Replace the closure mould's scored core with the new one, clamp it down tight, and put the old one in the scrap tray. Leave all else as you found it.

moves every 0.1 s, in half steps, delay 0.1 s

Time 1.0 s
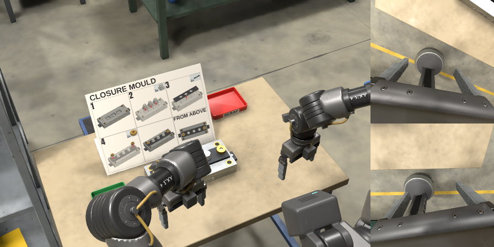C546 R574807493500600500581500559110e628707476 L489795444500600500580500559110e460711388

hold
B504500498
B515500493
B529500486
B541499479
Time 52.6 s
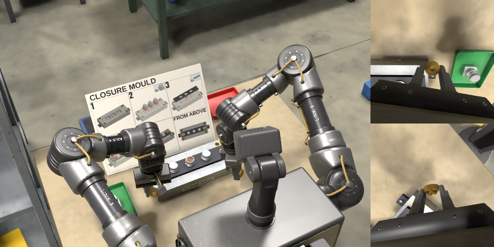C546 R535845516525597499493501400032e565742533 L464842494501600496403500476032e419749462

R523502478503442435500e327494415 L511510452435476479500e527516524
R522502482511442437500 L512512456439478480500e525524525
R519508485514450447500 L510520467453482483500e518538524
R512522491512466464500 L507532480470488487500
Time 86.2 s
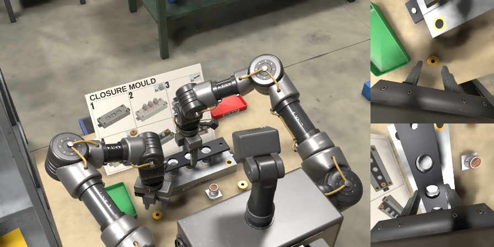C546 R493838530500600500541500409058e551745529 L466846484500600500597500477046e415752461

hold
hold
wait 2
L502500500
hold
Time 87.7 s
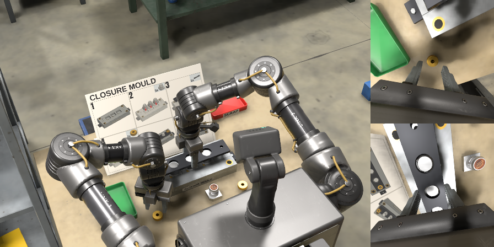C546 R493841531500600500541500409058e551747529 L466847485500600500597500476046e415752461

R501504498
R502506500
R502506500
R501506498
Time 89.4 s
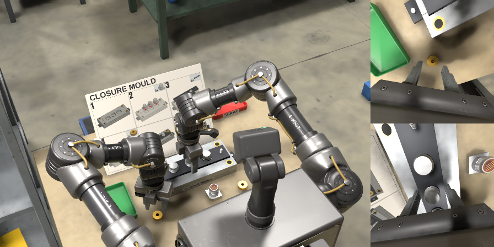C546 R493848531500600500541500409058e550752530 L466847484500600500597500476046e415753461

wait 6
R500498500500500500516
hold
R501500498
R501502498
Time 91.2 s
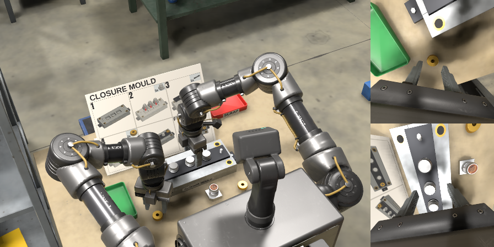C546 R499835528500600501553501415063e559741530 L466847484500600500597500476046e415753461

R602510464500428498493
R608512461500426498500
R607512459498426499494
R603514460498426499500e576492508
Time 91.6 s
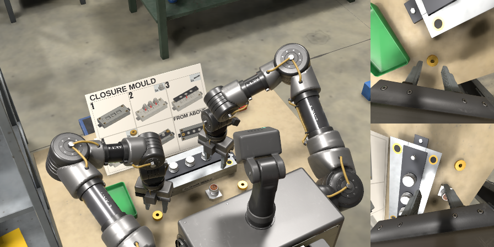C546 R522836520500600501591501458049e575738534 L466846484500600500597500476046e415753461

R592522465500434498497e562500507
R569536473500452500500e540516513
R541542482498470500500
R519540493
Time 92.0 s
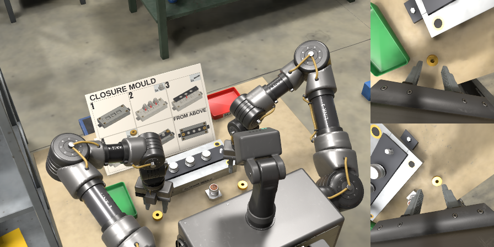C546 R537842514499600501600501491046e585741536 L466846484500600500597500476046e415752461

R504528499500496498500
R500512500
hold
hold
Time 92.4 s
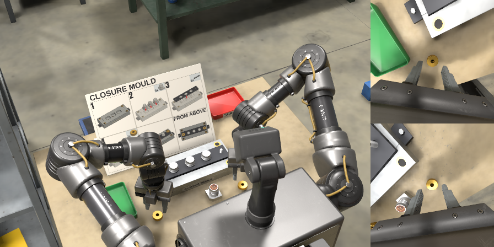C546 R538847514500600500600500495046e584744537 L466846484500600500597500476046e415752461

hold
hold
hold
R500500500
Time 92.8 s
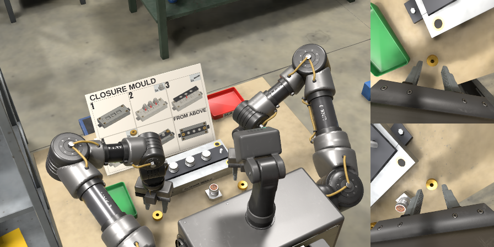C546 R538846514500600500600500495046e584744537 L466846484500600500597500476046e415752461

R500502502
hold
hold
hold
R500508498 L500508500
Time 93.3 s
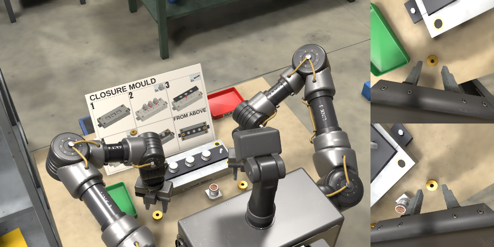C546 R538847514500600500600500495046e584744538 L466847484500600500597500476046e415752461

R500518498 L500520500
R500532498 L500534500
R500542498 L498544500
R500542498 L498544500
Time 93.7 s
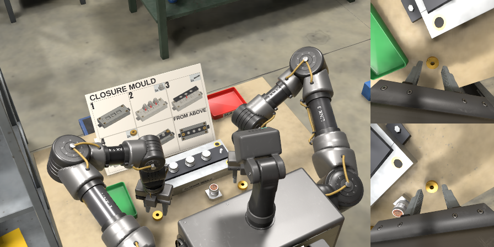C546 R538854514500600500600500495046e582749539 L466854484500600500597500476046e415758462

R500534500 L500536500
R500522500 L500524498
R500512500 L500512500
R500506500
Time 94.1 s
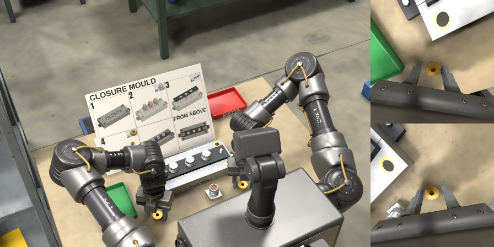C546 R538858514500600500600500495046e581754540 L465858484500600500597500476046e415762463

hold
hold
R500498498500500500460 L502500500500500500460
R500498498500500500460 L501500498500500500460
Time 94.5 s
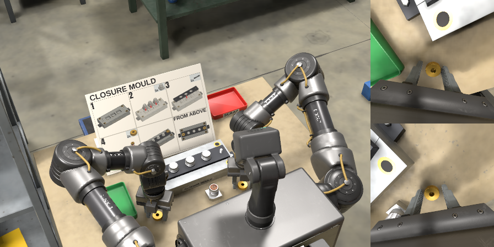C546 R538858514500600500600500495040e581754540 L466858485500600500597500476046e415762464

R500500500500500500460 L500500498500500500460
R500500500 L500500500500500500465
hold
hold
L500500500
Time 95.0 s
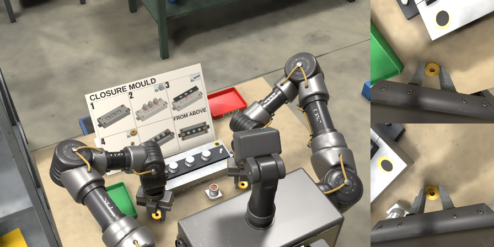C546 R538858514500600500600500495032e581754540 L466859484500600500597500476033e415762464

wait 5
L498502500
hold
hold
R500488500 L500490500
R500474500 L500474500
R500452500e511454487 L500450500
R500434500 L500432502
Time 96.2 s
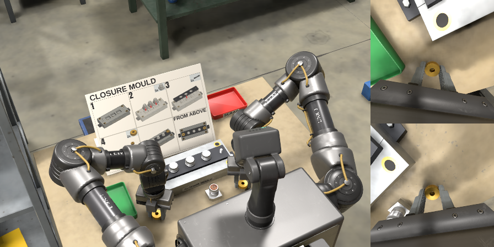C546 R538855514500600500600500495032e582749539 L466855485500600500597500476033e415759462

R494428508 L501428512500494500500e507440488
R485434522 L501434529500488500500
R471452548 L502452557500480500500
R460470570 L502470582500474500500
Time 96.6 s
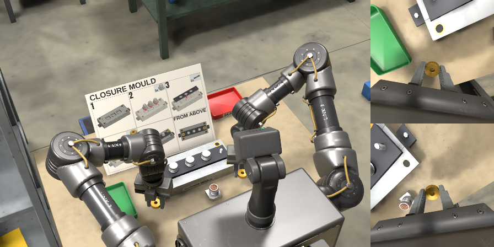C546 R536841517500600500600500495032e585740536 L466841489500600500598500482033e417749461

R449480585 L500480599500468500500
R446484590 L501484603500464500500
R450488582e466500494 L501490595500466502500
R458494570e464502495 L501498580502472501500
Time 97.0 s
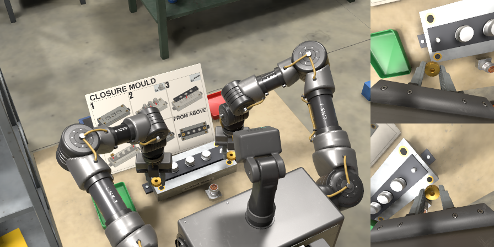C546 R524837536500600499600500495032e580740535 L466837511500600499600500508033e427749468

R473506548 L501510553502482501500
R484516529 L499518529502490500500
R495520512 L499520511
R499514502 L499514502
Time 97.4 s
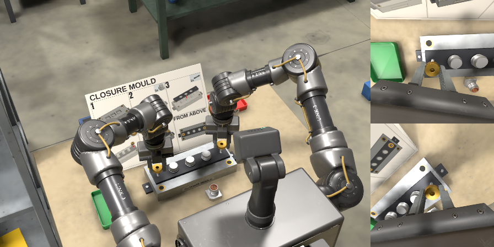C546 R520839543500600500600500495032e575742536 L466840519500600500599500517033e431752471

hold
R500500498 L501502498
hold
hold
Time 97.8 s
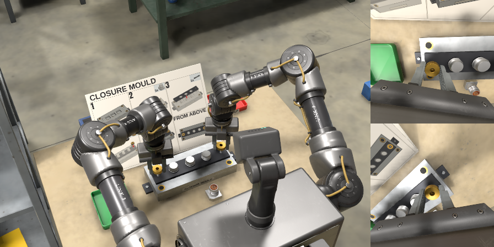C546 R520840543500600500600500495032e575743536 L466841518500600500599500517033e431753472

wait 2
R501500498
R501504498 L500502498
R502508500 L500506498
R502510500 L500508500
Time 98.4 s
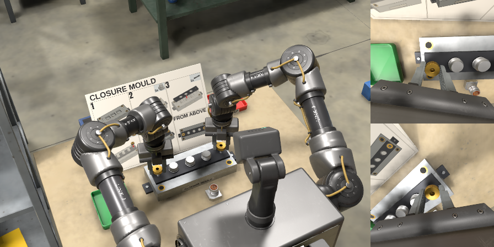C546 R520841543500600500600500495032e575743536 L466841518500600500599500517033e431753472

R502510500 L500510500e505500503
R500510498 L500510500
R500510498 L500510500
R500508500
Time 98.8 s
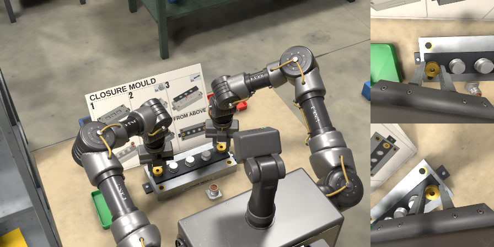C546 R520843543500600500600500495032e575745537 L466843518500600500599500517033e431754472

R500498498 L500500500
hold
hold
hold
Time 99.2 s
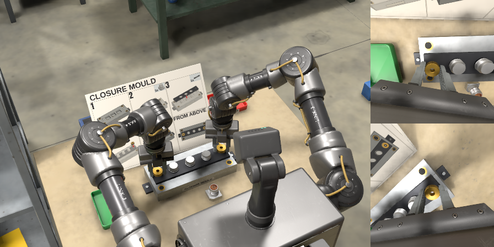C546 R521843543500600500600500495032e575745537 L466843518500600500599500517033e431754472

hold
hold
R500500500500546500500 L498500500500546500500
R500502500500594500500 L498502500500592500500
R500502500500616500500 L498502500500616500500e512476499
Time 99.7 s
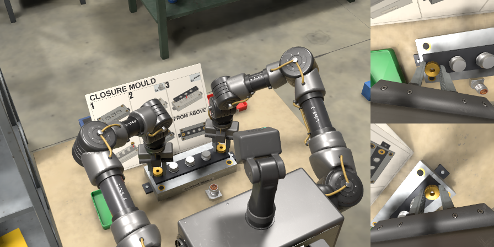C546 R520843543500600500589500454032e576747537 L466844518500600500597500476033e432753472

R500502498500620500500 L498502500500620500500e516472498
R500502498500620500500 L498502500500622500500e516472498
R500502498500620500500 L498502500500622500500e516474498
R500502498500620500500 L498502500500622500500e516474500
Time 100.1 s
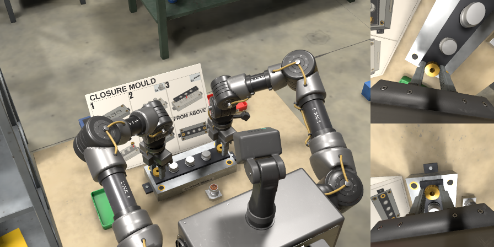C546 R520843543500600500534500406032e577751539 L466844518500600500554500416033e435747471

R500502500500622500500 L498502500500622500500e518474500
R500502500500620500500e502502501 L498502500500622500500e520474499
R500502500500620500500e502498500 L498502500500622500500e510488500
R500502500500622500500e500496498 L498502500500622500500e506496501
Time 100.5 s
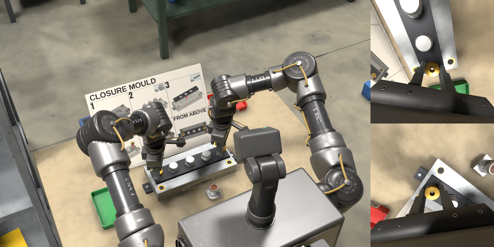C546 R521843543500600500441500419032e577752540 L466844518500600500461500408033e438742471

R500502500500622500500e500496498 L498502500500622500500e500500500
R500502500500622500500e502504501 L500502500500622500500e500500500
R500502500500620500500e500502500 L498502500500620500500e500500500
R500502500500622500500e500500500 L498502500500622500500e500502500
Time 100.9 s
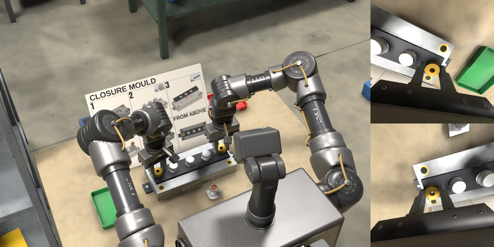C546 R521843543500600500402500482032e578752540 L466844518500600500408500460033e438742471

R500502500500622500500e500506502 L500502500500622500500e498502500
R500502500500620500500e500500500 L500502500500622500500e498502500
R500502500500622500500e500498500 L500502500500622500500e498502500
R500502500500622500500e500504500 L500502500500620500500
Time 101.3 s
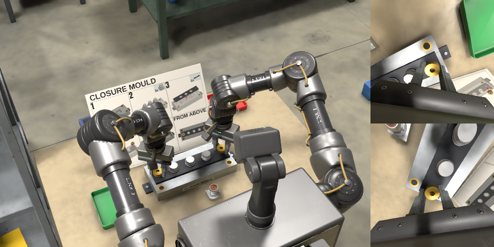C546 R521844543500600500430500571032e577752539 L466844518500600500416500554033e438742471

R500502500500622500500e500498500 L500502500500622500500e498502500
R500502500500620500500e500502500 L500502500500622500500e498502500
R500502500500622500500e500504502 L500502500500622500500e498502500
R500502500500622500500e500500500 L500502500500622500500e500500500
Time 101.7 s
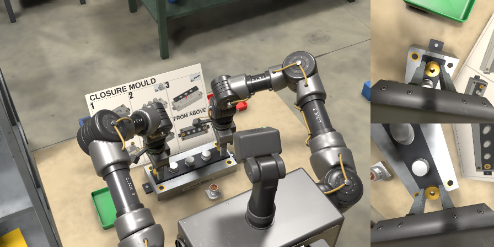C546 R521844543500600500510500600032e578753540 L466844518500600500487500599033e438742471

R500502500500622500500e500502500 L500502500500622500500e500500500
R500502500500620500500e503512503 L500502500500620500500
R500502500500614500500e505518505 L500502500500614500500
R500502500500574500500 L500502500500574500500
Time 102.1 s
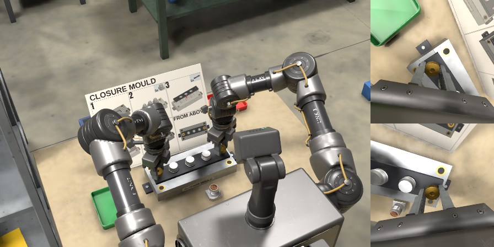C546 R521844543500600500574500568032e578754540 L466844518500600500557500582033e440740471

R500502500500530500500
hold
L500502500500500500500
hold
R500502500500500500514 L500502500500500500514
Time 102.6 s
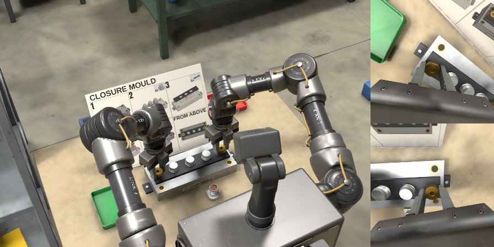C546 R521844543500600500582500557032e578755540 L466844518500600500567500574033e441739471

R500502500500500500509 L500502500500500500508
hold
R500500500500498500500
hold
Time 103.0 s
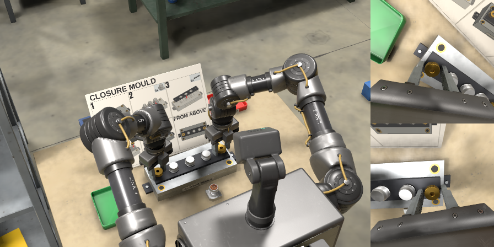C546 R521844543500600500582500557041e578755540 L466844518500600500568500574041e441739471

hold
R500500498500474500500 L500498498500472500500
R500498500500426500500 L500496500500424500500
R500498500500390500500e497478495 L498496500500390500500
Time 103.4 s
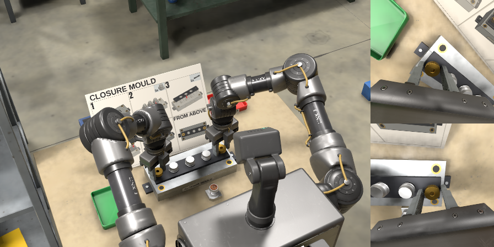C546 R521844543500600500559500581041e578754540 L466844518500600500539500592041e439741471

R500498500500376500500e494474493 L498498500500378500500
R500498500500374500500e494476493 L500500500500374500500
R500500500500374500500e494480493 L500500500500372500500
R500500500500376500500e494480491 L500500500500376500500
